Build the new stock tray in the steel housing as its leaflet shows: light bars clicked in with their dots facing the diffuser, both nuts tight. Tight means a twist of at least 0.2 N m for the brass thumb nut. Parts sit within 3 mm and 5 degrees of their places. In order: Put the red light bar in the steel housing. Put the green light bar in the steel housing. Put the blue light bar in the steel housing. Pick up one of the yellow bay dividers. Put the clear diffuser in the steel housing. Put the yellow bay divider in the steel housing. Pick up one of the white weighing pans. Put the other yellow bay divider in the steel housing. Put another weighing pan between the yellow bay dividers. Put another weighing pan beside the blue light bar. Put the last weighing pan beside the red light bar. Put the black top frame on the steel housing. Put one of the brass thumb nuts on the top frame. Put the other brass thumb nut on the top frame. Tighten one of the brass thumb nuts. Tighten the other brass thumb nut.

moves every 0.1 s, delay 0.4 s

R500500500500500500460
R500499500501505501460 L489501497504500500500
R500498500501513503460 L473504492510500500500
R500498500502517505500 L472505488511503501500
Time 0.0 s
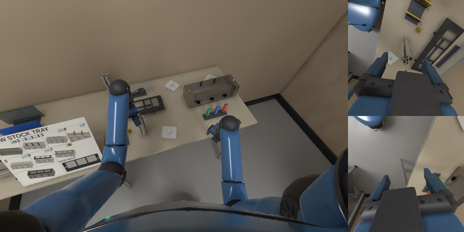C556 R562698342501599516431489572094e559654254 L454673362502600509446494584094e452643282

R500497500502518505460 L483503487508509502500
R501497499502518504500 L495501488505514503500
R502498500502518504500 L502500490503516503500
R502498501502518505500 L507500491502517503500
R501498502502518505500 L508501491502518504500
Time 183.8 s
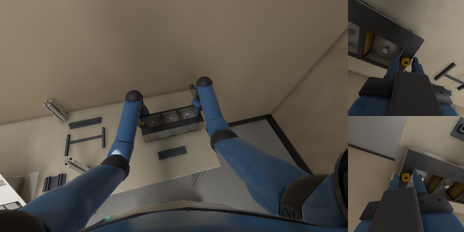C556 R542698388500600500443500418036e551632309 L460699366500600500427500431036e455640286

R500500500500450500500 L500500499500450499500
R500500500500450500500 L500500499500450499500
R500499499500449500500 L499500500500450500500
R500499499500449500500 L500499500500450500500
R500500500500450500500 L500499500500449499500
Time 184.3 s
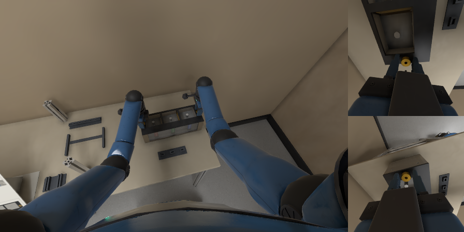C556 R542698388500600500535500406036e551632309 L460699366500600501516500401036e455640286

R500500500500450500500 L500500499499449499500
R500500500500450499500 L500500499499450500500
R500500500500450499500 L500499500500450500500
R500499500500450500500 L500499500500450500500
R500499499500450500500 L500500500500450500500
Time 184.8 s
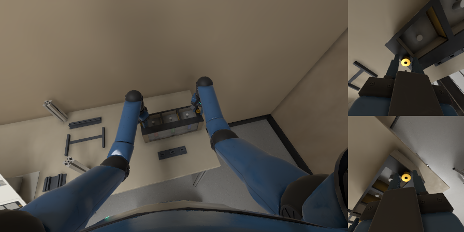C556 R542698388500600500599500487036e551632309 L460699366500600500594500467036e455640286

R500500499500450500500 L500500500500449500500
R500500500500450500500 L500500500500450499500
R500499500500450500500 L500499500500450499500
R500499500500450499500 L500499500500449500500
R500500500500450499500 L500500500500449500500
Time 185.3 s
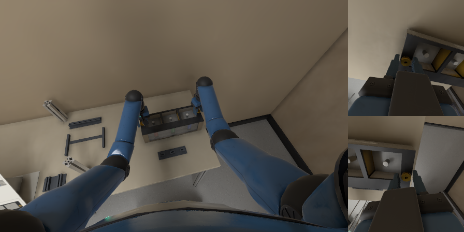C556 R542698388500600500574500567036e551632309 L460699366500600500585500552036e455640287

R500500500500450500500 L500500499500450500500
R500500499500450500500 L500499499500450500500
R500499499500450500500 L500499500500450500500
R500499500500450500500 L500500500500450500500
R500500500500450500500 L500500500500449500500
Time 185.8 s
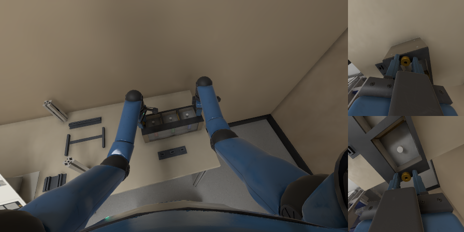C556 R542698388500600500486500599036e551632309 L460699366500600500505500600036e455640286

R500500500500449500500 L500500500500449500500
R500500500500450500500 L500500500501450500500
R500499500500462500500 L500499500501462500500
R500499499500482500500 L501499499500482500500
hold
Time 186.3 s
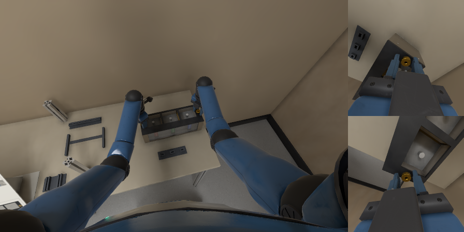C556 R542698388500600500410500544036e551632309 L460699366500600500420500560036e455640287

hold
hold
hold
L499500500
hold
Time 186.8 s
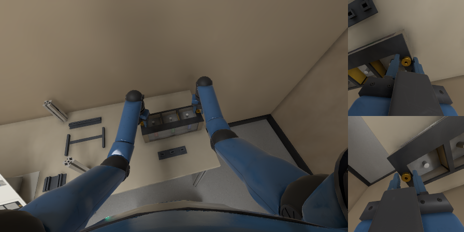C556 R542698388500600500401500510036e551632309 L460698366500600500404500528036e455640286

hold
L500500500
hold
hold
R500500500500500500464 L500500499500500500464
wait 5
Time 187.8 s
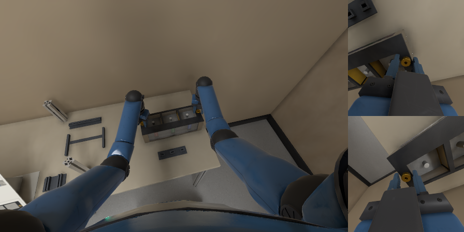C556 R542698388500600500401500510036e551632309 L460699366500600500404500528033e455640286

R500499500500503500500 L500499500500504500500
R500499500500521500500 L500499500500522500500
R500499500500541500500 L500499500500541500500
R500499500500549500500 L500499500500549500500
R500499500500550500500 L500499500500550500500
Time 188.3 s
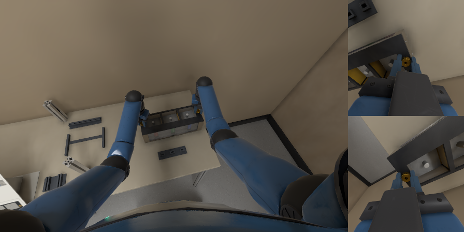C556 R542698388500600500401500517024e551632309 L460699366500600500406500535025e455640286

R500499500500550500500 L500499500500550500500
R501499500500550500500 L500499500500550500500
R501499500500550500500 L500499500500550500500
R501499499500551500500 L500499500500551500500
R501499499500550500500 L500499500501550501500
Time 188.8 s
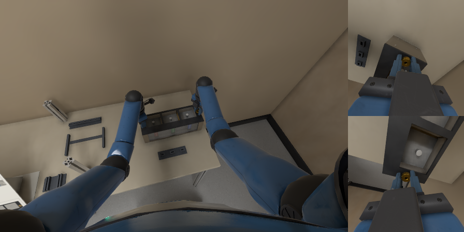C556 R542698388500600500455500589024e551632309 L460699366500600500473500596025e455640286

R501499499500550500500 L500499500501550501500
R501499499500551500500 L500499500500551500500
R500500499500550500500 L500500499500551500500
R500499499500550500500 L500499499501550500500
R501499499500550500500 L500499499500550500500
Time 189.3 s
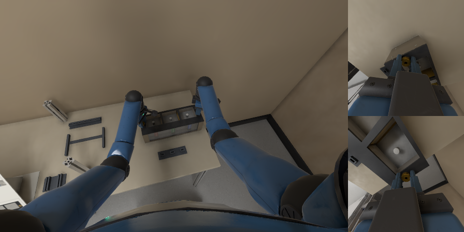C556 R542698388500600500540500592024e551632309 L460699366500600500557500582025e455640286

R501499499500550500500 L500499499500551501500
R500500499500551500500 L500499499500551501500
R500500499500550500500 L500500499500550500500
R500500499500550500500 L500500499500550500500
R500500499500551500500 L500500500500550500500
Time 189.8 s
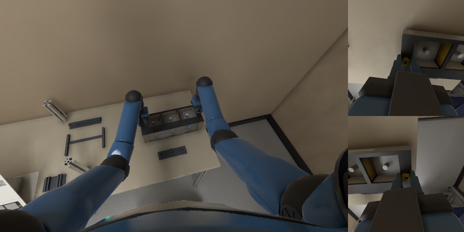C556 R542698388500600500598500518024e551632309 L460699366500600500600500498025e455640286

R500499499500550500500 L500499500501550501500
R500499499500550500500 L500500500501551501500
R500500499500550500500 L500500500500551500500
R500499499500550500500 L500500500500550500500
R500499499500550500500 L500500500501550500500
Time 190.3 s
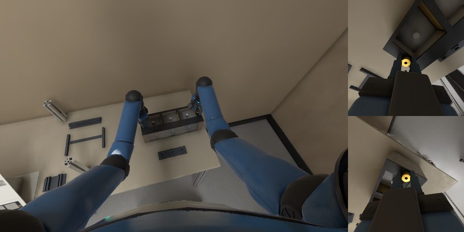C556 R542698388500600500563500423024e551632309 L460699366500600500546500411025e455640286

R499499499500550501500 L500500500501551500500
R499499499500550501500 L500500500501551500500
R500500499500550500500 L500500500501550500500
R500500499500551500500 L500500500501550500500
R500500500500551500500 L500500500501550500500
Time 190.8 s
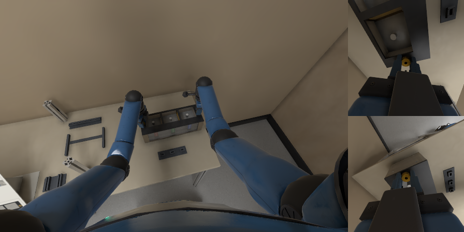C556 R542698388500600500472500404024e551632309 L460699366501600500452500412025e454640286

R500499500500547500500 L500500500501547500500
R500499500500528500500 L500499500500529500500
R500499500500509500500 L500499500500510500500
hold
hold
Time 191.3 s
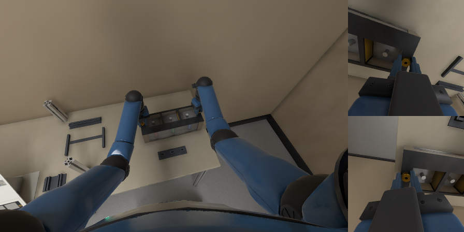C556 R542698388500600500409500459024e551632309 L460699366500600500402500478025e455640286

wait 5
R500499500500500500512 L500499500500500500511
hold
hold
hold
R500500499
hold
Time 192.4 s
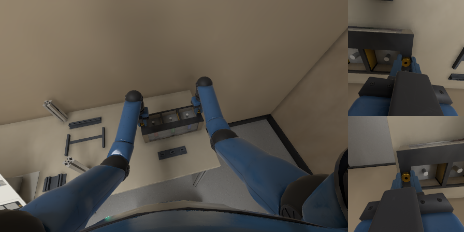C556 R542698388500600500406500466028e551632309 L460699366500600500401500487034e455640286

R500500499500488500500 L500500499500488500500
R500500500500468500500 L500499500500467500500
R500500500500455500500 L500499500500454500500
R500500500500450500500 L500500500500451500500
R500500499500449500500 L500500499500450500500
R500499499500450500500 L500500499500449500500
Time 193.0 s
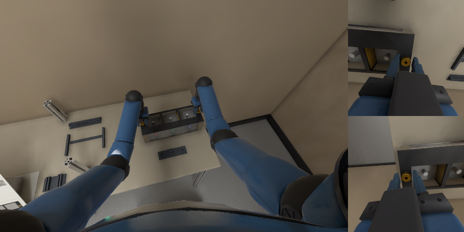C556 R542698388500600500412500453036e551632309 L460699366500600500404500472036e455640286

R500499500500450500500 L500500500500449500500
R500500500500450500500 L500500500500449500500
R500500500500450500500 L500499500500450499500
R500500500500450500500 L500499500500450499500
R500499500500450500500 L500500499500450500500
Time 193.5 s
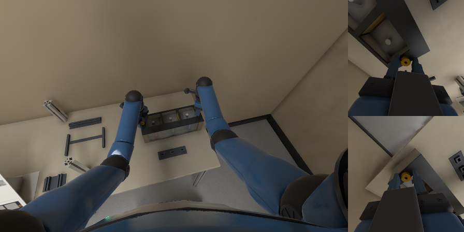C556 R542698388500600500498500400036e551632309 L460699366500600500477500403036e455640286

R500499499500450500500 L501500499500450500500
R500500499500450500500 L501499500500450499500
R500500499500450500500 L500499500499449499500
R500499500500450500500 L499500500499449500500
R500500500500450499500 L500500500500450500500
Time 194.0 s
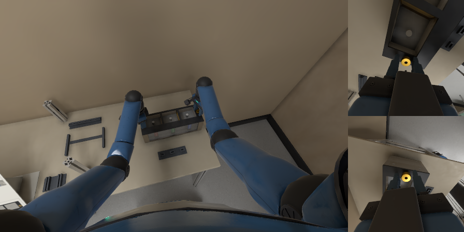C556 R542698388500600500575500434036e551632309 L460699366500600501560500420036e455640286

R500500500500450499500 L500499500500450500500
R500500499500449500500 L500500499500449500500
R500499500500450500500 L500500500500450499500
R500499500500450500500 L500499500500450499500
R500499500500450500500 L500499500500449500500
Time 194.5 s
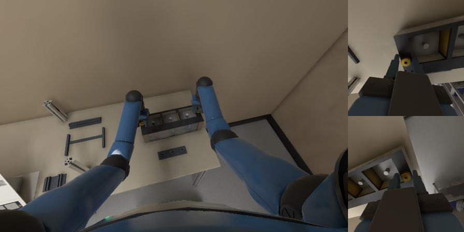C556 R542698388500600500597500525036e551632309 L460699366500600500600500506036e455640286

R500500500500450500500 L500500500500450500500
R500500500500450500500 L500500499500450500500
R500500499500450499500 L500500499500449500500
R500499499500450499500 L500499500500450500500
R500499500500449500500 L500499500500450499500
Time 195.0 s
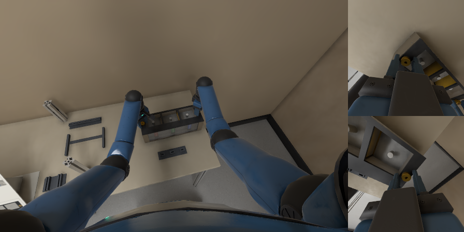C556 R542698388500600500525500597036e551632309 L460699366500600500543500590036e455640286

R500500500500449500500 L500500500500449499500
R500500500500450500500 L500500500500449500500
R500500500500450500500 L500499500500450500500
R501499500500450500500 L500499499500450500500
R501499499500462500500 L500500499500462500500
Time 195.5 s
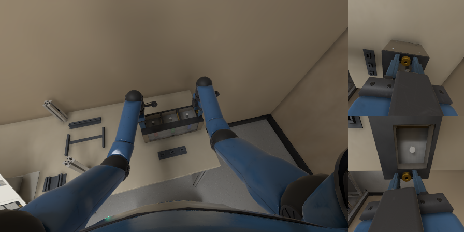C556 R542698388500600500441500581036e551632309 L460699366501600500457500590036e455640286

R500500499500482500500 L500500500500482500500
hold
hold
hold
R500499500500500500464 L500500500500500500464
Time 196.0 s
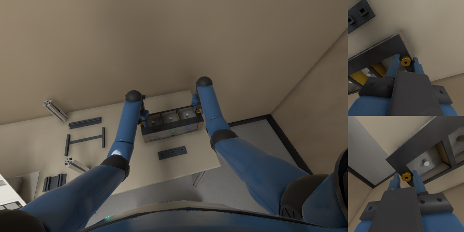C556 R542698388500600500401500511036e551632309 L460699366500600500404500529036e455640286

hold
hold
hold
L500499499
hold
hold
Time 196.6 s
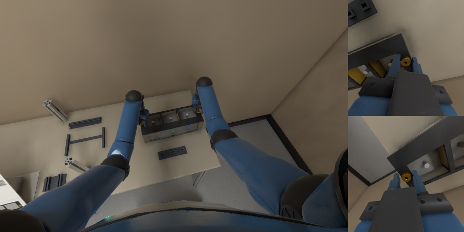C556 R542698388500600500400500510036e551632309 L460699366500600500404500528025e455640286

hold
R500500500500512500500 L500499499500512500500
R500500500500533500500 L500499499500533500500
R500500500500546500500 L500499499500546500500
R501500500500549500500 L500499500501550501500
R501500500501550500500 L500499500501551501500
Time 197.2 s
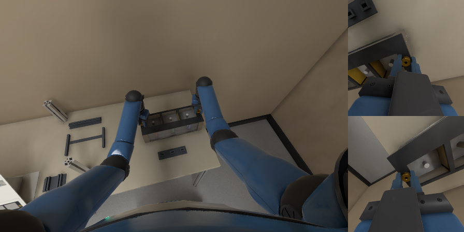C556 R542698388500600500402500517025e551632309 L460699366500600500406500535025e455640286

R501500500501551500500 L500499500500551500500
R501500500500550500500 L500499500500550500500
R501500499500550500500 L500499500501551500500
R501500499500550500500 L500499500501551501500
R501500499500550500500 L500499500501550501500
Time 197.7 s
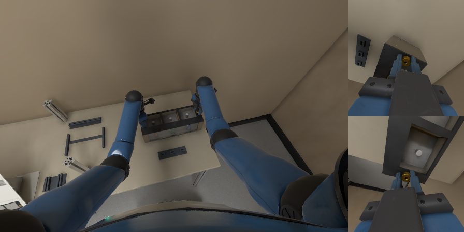C556 R542698388500600500456500590025e551632309 L461699366501600500473500596025e455640286

R501500499500551500500 L500499500500550500500
R501500499500551500500 L500499500500551500500
R501500499500550500500 L500499500501551500500
R501500499500550500500 L500499500501550500500
R501500499500550500500 L500499500500550500500
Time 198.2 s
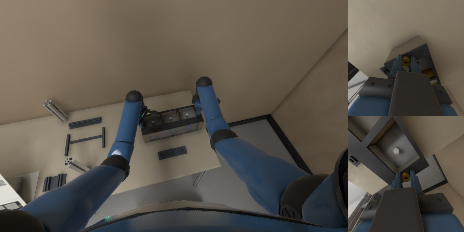C556 R542698388500600500549500587025e551632309 L460699366500600500565500576025e455640286

R501500499500550500500 L500499500500551501500
R500500498500551500500 L500499500501551501500
R500500498500551500500 L500499500501550500500
R500500498500550500500 L500499500500550500500
R500500498500550500500 L500499500501551501500
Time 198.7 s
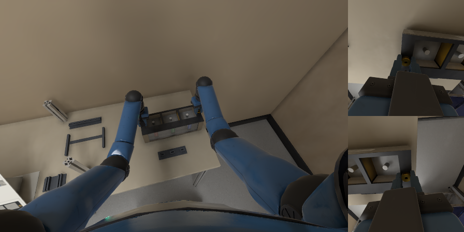C556 R542698388500600500600500509025e551632309 L460699366500600500599500489024e455640286

R500500499500550500500 L501499500501551500500
R500500499500550501500 L501499500500550500500
R500500499500550501500 L501499500500550500500
R500500499500550500500 L501499500501551500500
R500500499500550500500 L501499500501551500500
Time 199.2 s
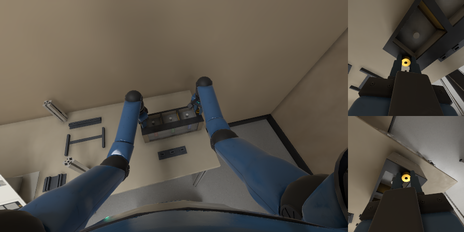C556 R542698388500600500570500429025e551632309 L460699366500600500554500416024e455640286

R500500499500550500500 L501499500501550501500
R500500499500550500500 L501499500501550500500
R500500499500550500500 L501499500500551500500
R500500500500551500500 L500499500500551500500
R500500500500551500500 L500499500500550500500
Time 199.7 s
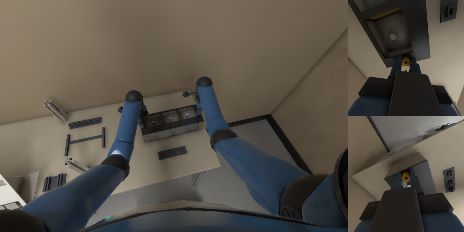C556 R542698388500600500472500404025e551632309 L460699366500600500452500412024e455640286

R500500500500538500500 L500499499501538500500
R500500500501517500500 L500499499501518500500
R500500500501504500500
hold
R500500500500500500500
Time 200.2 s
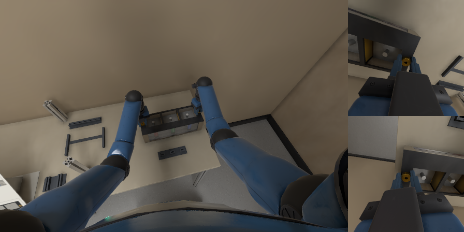C556 R542698388500600500407500463025e551632309 L460699366500600500401500483024e455640286

hold
hold
R500500500500500500511 L500499499500500500512
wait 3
L500500500
hold
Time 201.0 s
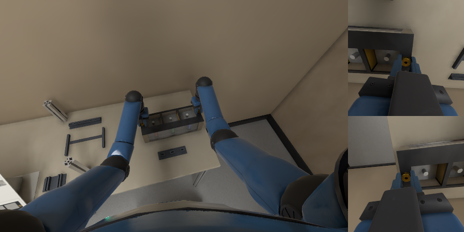C556 R542698388500600500406500466025e551632309 L460699366500600501401500487028e455640286

hold
hold
R500499499500488500500 L500499500500488500500
R500499499500468500500 L500499499500466500500
R500500500500454500500 L501500499500452500500
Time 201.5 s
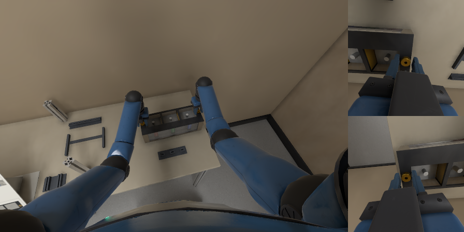C556 R542698388500600500406500466036e551632309 L460699366500600501401500487036e455640286

R500500500500450500500 L501500500499449499500
R500499500500450500500 L500500500500448499500
R500500500500450500500 L499499500500448500500
R500500499500450500500 L500499499500448500500
R501499499500450500500 L500500500500448500500
